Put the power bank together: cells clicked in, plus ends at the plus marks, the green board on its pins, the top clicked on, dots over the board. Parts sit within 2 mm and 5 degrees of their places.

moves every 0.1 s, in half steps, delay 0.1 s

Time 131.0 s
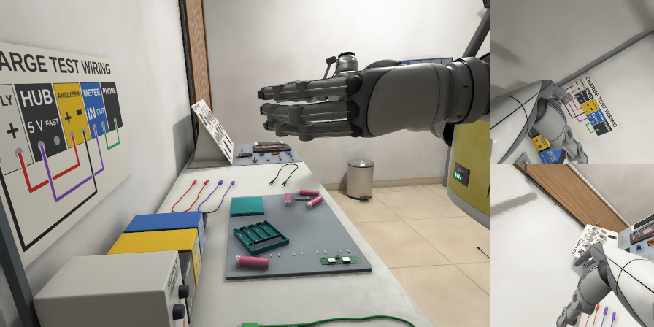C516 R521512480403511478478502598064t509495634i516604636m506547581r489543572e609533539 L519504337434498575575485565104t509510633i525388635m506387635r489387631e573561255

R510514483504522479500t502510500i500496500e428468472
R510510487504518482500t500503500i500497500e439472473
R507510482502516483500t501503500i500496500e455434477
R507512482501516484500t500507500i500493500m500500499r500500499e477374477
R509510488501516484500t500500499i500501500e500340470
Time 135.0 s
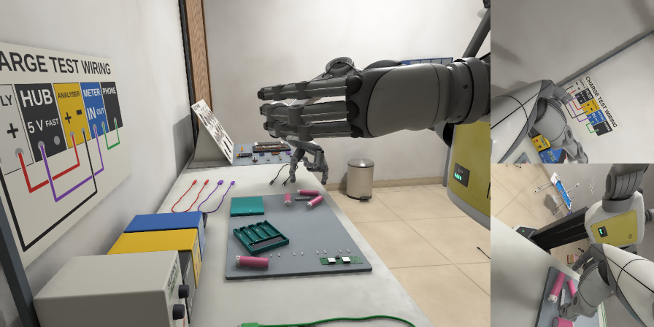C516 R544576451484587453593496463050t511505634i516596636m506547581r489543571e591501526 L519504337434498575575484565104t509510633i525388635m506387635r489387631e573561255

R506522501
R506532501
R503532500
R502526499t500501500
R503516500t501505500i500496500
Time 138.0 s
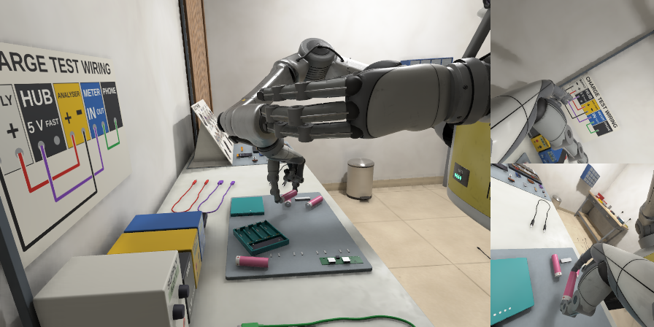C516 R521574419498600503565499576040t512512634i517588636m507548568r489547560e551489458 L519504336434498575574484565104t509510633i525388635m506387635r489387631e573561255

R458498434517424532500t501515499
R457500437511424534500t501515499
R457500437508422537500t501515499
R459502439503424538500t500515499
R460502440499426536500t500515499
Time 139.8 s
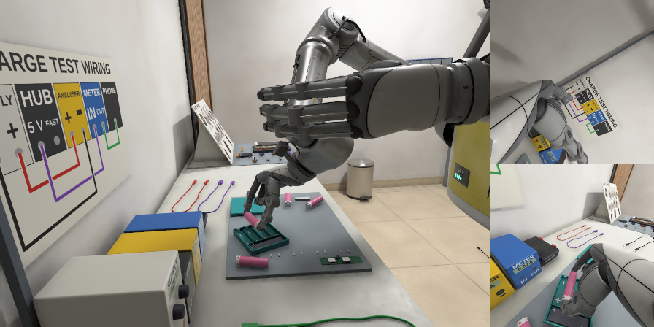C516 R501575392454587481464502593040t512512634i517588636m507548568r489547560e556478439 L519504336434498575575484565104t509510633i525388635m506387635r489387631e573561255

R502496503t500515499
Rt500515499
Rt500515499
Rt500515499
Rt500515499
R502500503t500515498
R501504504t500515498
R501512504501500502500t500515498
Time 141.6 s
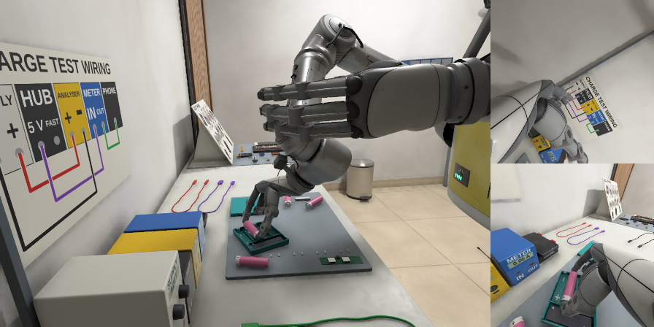C516 R500580393454587481464501593043t512510634i517590636m507548568r489547560e555481438 L519504336434498575575484565104t509510633i525388635m506387635r489387631e573561255

R504478502t500499500i500501500
R503482500t500497500i500503500
Ri500504500m500500502r500499502
R501496502t500499500i500503500m500499506r500498505
Rm500500506r500499506
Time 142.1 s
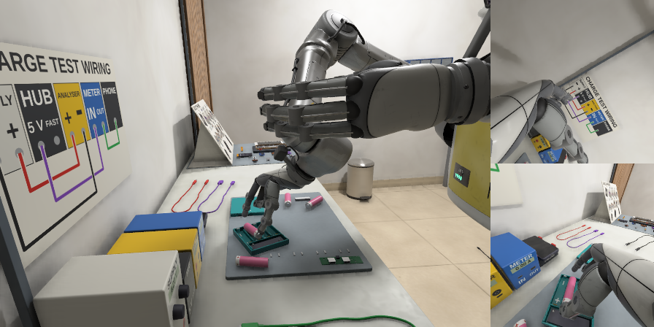C516 R501577393454587481464501593047t512508634i517594636m507548570r489546562e556479439 L519504336434498575575484565104t509510633i525388635m506387635r489387631e573561255

Rm500500507r500499506
R503498500502500496500t500501500i499497500m500499507r500498507
R502496499504500489500t501505500i500494500
R499496498508500481500t501508500i499491500
R496496501514498472500t502510500i500490500
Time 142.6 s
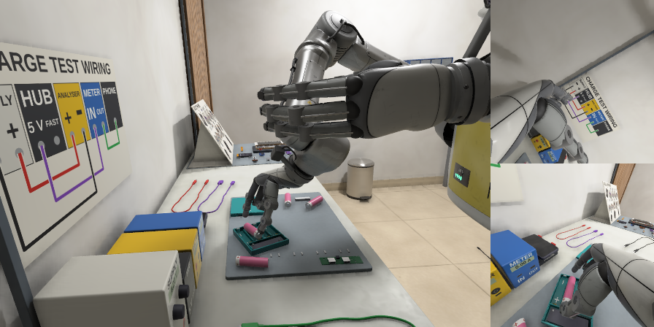C516 R501576393460590484464500593039t512512634i516588636m507547580r489543572e555480439 L519504336434498575575484565104t509510633i525388635m506387635r489387631e573561255

R494498499518498464500t502509500i500490500
R493496498517498460500t501508500i500495500
R495496496518500461500t499497500i500497500
R496498498516500465500t500502500i501492499m500500499r500500498
R497498500511500474500t500499500i500498500m500501500r501500500
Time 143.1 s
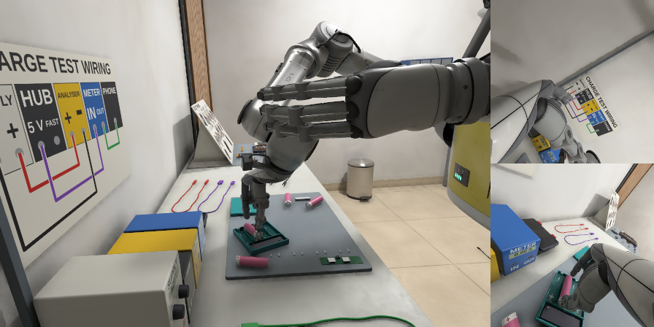C516 R500576392492600499463498593027t513519634i517578636m507547580r489543571e552487435 L519504336434498575575484565104t509510633i525388635m506387635r489387631e572560255

R500498500506500485500
R501500502t500503500m500500501r500500501
R504504502
R502510503
R501518502
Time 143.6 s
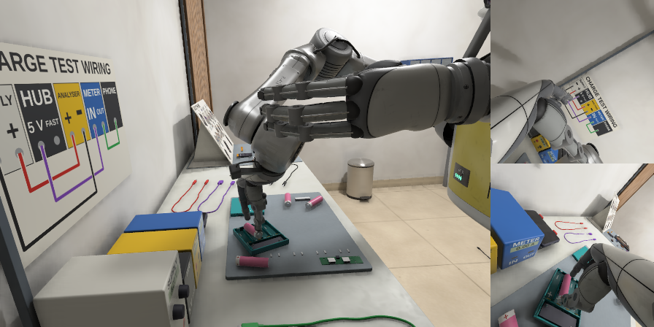C516 R500577392499600502463498593023t514523634i516578636m507547580r489543572e551489433 L519504336434498575575484565104t509510633i525388635m506387635r489387631e572560255

R501522502
R501524502
R501514502
Ri500501500
hold
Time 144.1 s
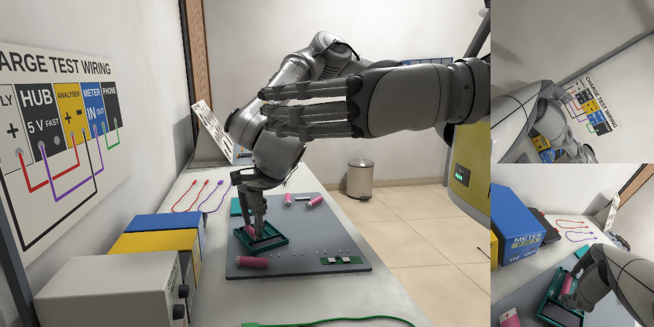C516 R500580392499600503463497593023t514523634i516577635m507547580r489543572e551491433 L519504336434498575575484565104t509510633i525388635m506387635r489387631e573561255

Ri500501500
hold
R501500504t500498500i500505500
R501486504t499493499i500510500
R508470507498502501500t498488499i500515500
R518460511496510505500t498488500
R544468525494526515500t498490500i500508500
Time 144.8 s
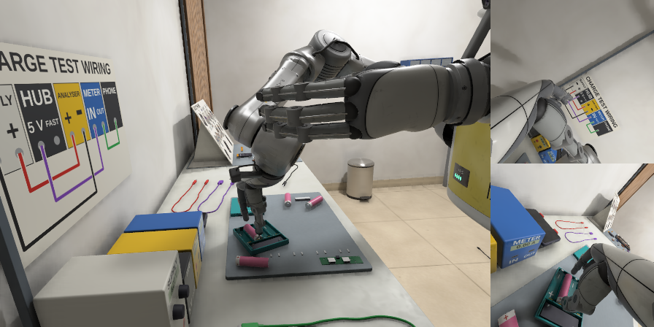C516 R501577393498600502464498593038t513514634i516590635m507547580r489543572e552488435 L518504337434498575575484565104t509510633i525388635m506387635r489387631e572560255

R574484544493546528500t499493500i500505500e517456530
R599496561493562538500e521454527
R611500567496570541500e520458517
R614502564501574542500
R614502564507576542500
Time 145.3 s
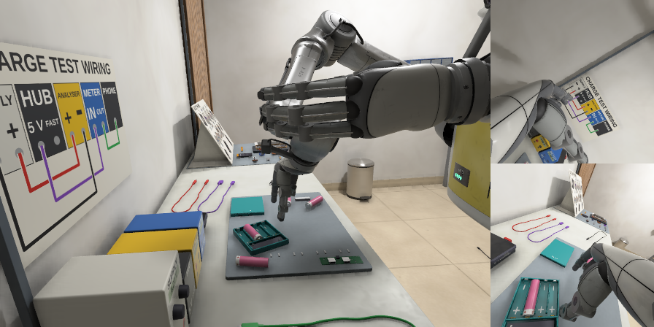C516 R521574406470595503511500599050t511505634i516597635m507547580r489543572e557476441 L519504337434498575575485565104t509510633i525388635m506387635r489387631e573561255

R613504563514576542500
R610506562520576540500
R598508554521570532500e503506460
R577506542520556523500
R549504528514536515500
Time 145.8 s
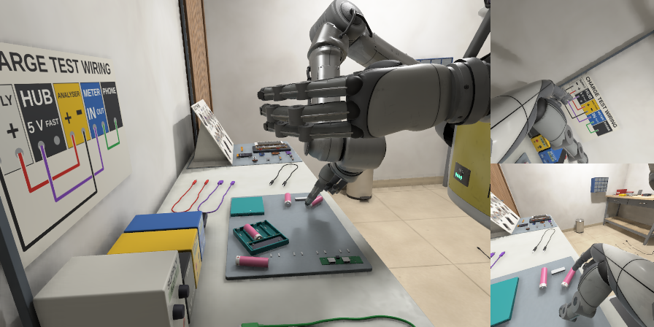C516 R547574422452577541567503574050t511505634i516597635m507547580r489543572e560474433 L519504336434498575575484565104t509510633i525388635m506387635r489387631e572561255

R524502515508518507500
R508500507
hold
hold
hold
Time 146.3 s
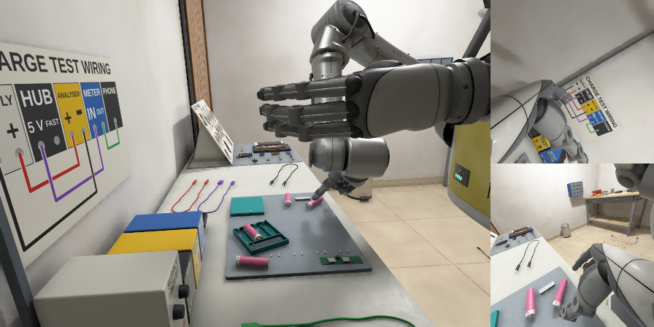C516 R551574425454573550575502566050t511505634i516597635m507547580r489543572e559475432 L519504337434498575575484565104t509510633i525388635m506387635r489387631e572561255

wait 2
R496506511
R486512521
R477524530
R474532532498498501500
R483534523
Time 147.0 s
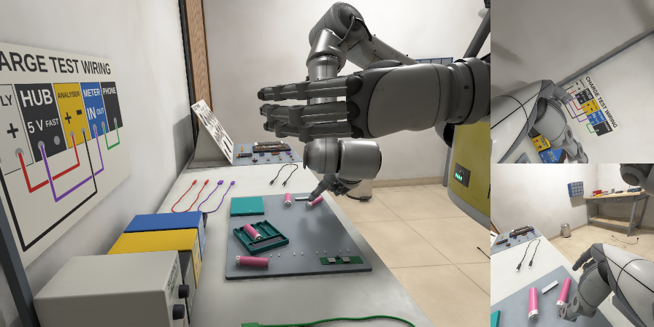C516 R547578429454573550575502566050t511505634i516597635m507547580r489543572e557478435 L519504337434498575575484565104t509510633i525388635m506387635r489387631e572561255

R493528510t500502500i500497500
R501518502t501505500i500494500
R503508500500500500500t502508500i500494500
Rt501505500i500494500
Rt501504500i500495500
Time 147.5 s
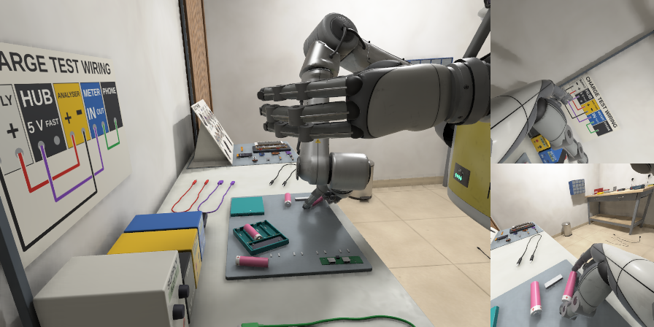C516 R545584431453573550575502566042t512511634i516591635m507547580r489543572e555481435 L519504336434498575575484565104t509510633i525388635m506387635r489387631e573561255

hold
Rt500509500i500492500m500500498r500500498
Rt501514499i501487499m500500496r500500497
Rt500515499i501486499r500500497
Rt500515499i501485499m500500497r500500497
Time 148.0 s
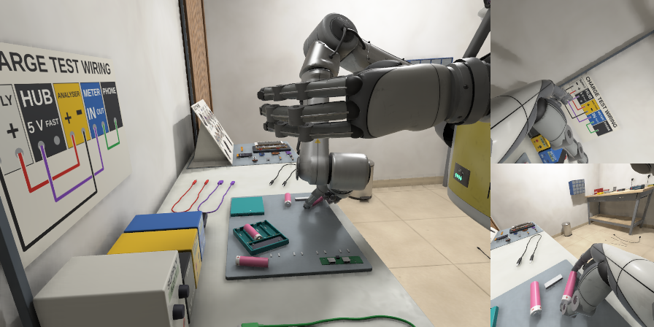C516 R545584431453573550575502566039t512512634i516589635m507547577r489543569e555481435 L519504336434498575575484565104t509510633i525388635m506387635r489387631e572561255

Rt500515499m500500497r500500497
Rt500515499m500500497r500500497
R501488502t500515499m500500497r500501497
R501474502t500515499m500500497r500501497
R500458500500496500500t500515499m500500497r500501497
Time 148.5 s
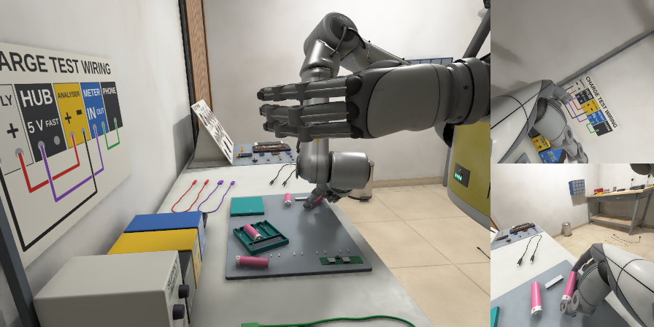C516 R545581431453573550575503566039t512513634i516589635m507547572r489544564e556480436 L519504336434498575575484565104t509510633i525388635m506387635r489387631e572561255

R492452493499490498500t500515499m500500497r500501497
R472462473499470498500t500515498m500501497
R447480453498448497500t500515498r500501498
R427490437499430496500t500515498r500502499e514486462
R418496429499422496500t500514499m500501499e513486468
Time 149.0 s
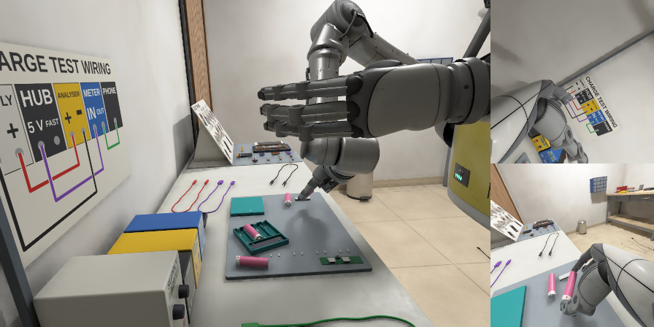C516 R534574421442575531549502587039t512513634i516589636m507548568r489546560e560473433 L519504336434498575575484565104t509510633i525388635m506387635r489387631e573561255

R413498425498418497500t500514499e512488479
R413500425498416497500t500514499
R413500428499416496500t500515499
R418500432501422494500t500515499
R437500447500440497500t500515498
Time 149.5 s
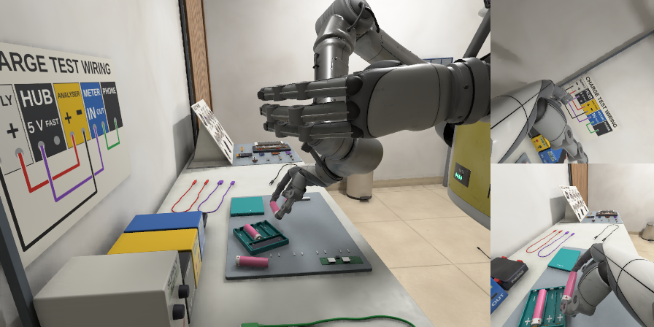C516 R511575400440579487480501598040t512512634i516588636m507549568r489547560e561471432 L519504337434498575575484565104t509510633i525388635m506387635r489387631e572561255

R460500467500462500500t500515498
R484500485498480501500t500515498
Rt500515499
Rt500515499
Rt500515499
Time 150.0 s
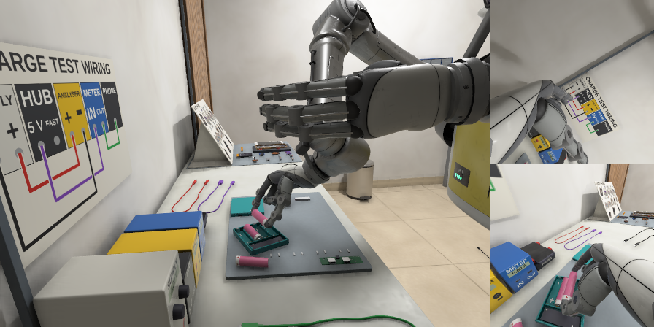C516 R506575395444579476463502593040t512512634i516588636m507549568r489547560e561471434 L519504336434498575575484565104t509510633i525388635m506387635r489387631e573561255

Rt500515499
Rt500515498
R501498502t500515498
Rt500515498
Rt499515499
R502502503t499515499
R502508503t499515499
R501516502500502500500t499515498
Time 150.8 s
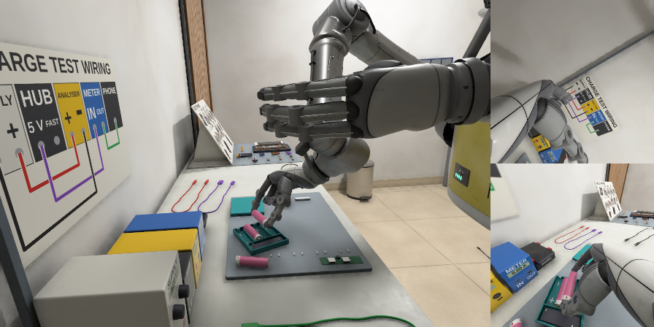C516 R506576395443579476463502593040t512512634i516588636m507549568r489547560e560472434 L519504336434498575575484565104t509510633i525388635m506387635r489387631e573561255

R501522502t499515498
R501522502t499515498
R502518503t499515499
R504510502t499515499
R504504502t499511499i501489499
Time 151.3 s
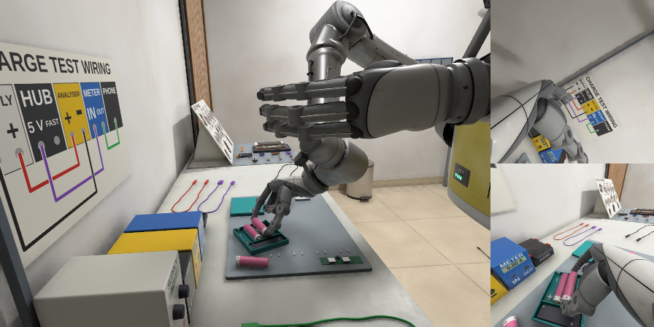C516 R506581395443579476464502593040t512512634i516588636m507549568r489547560e558476432 L519504336434498575575484565104t509510633i525388635m506387635r489387631e573561255

Rt500504500i501496500
R501496502t500500499i500501500
R501488502t500499500
R503482500i500501500e507488502
R504478502t500499500e508486501
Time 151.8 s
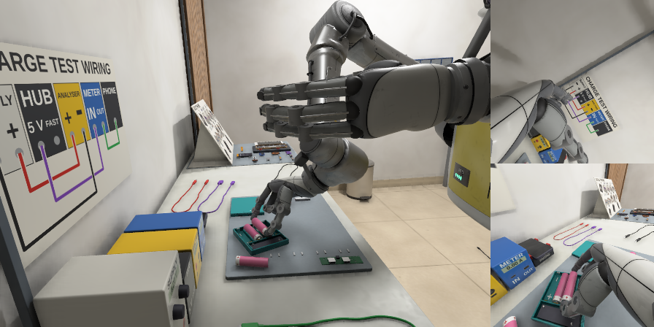C516 R506579395443579476464502593043t512510634i516590636m507549568r489547560e559475433 L519504337434498575575484565104t509510633i525388635m506387635r489387631e573561255

R504478502t500498500i500503500
R501486502m500500501
R501494502i500503500m500499506r500498505
hold
Rt500499500m500500506r500499506
